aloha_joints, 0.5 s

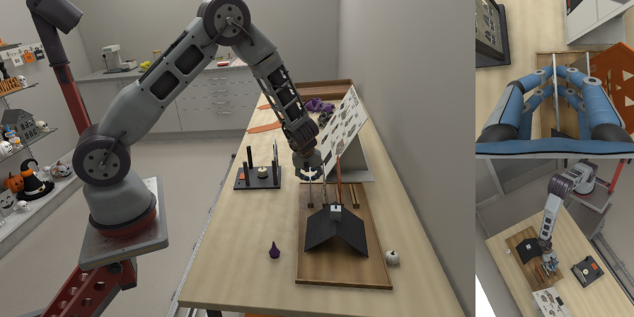R joints -2 48 108 82 24 -47, 792 125 108, 30 41 -86, 88 -48 8, 1, tips 18 -9 147, 18 8 147, -18 8 147, -18 -9 147. Torso joints 558. Base. Camera 358 -757 702, 18 87 -46, 96 -26 -12
[-0.041, 0.841, 1.884, 1.426, 0.414, -0.821, 0.01, 0.018, -0.009, 0.147, 0.018, 0.008, 0.147, -0.018, 0.008, 0.147, -0.018, -0.009, 0.147, 0.558, 0.000, 0.000, 0.000]

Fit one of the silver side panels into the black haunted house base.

[-0.041, 0.824, 1.888, 1.397, 0.416, -0.790, 0.00, 0.018, 0.005, 0.140, 0.018, -0.012, 0.137, -0.018, -0.012, 0.137, -0.018, 0.011, 0.137, 0.558, 0.000, 0.000, 0.000]
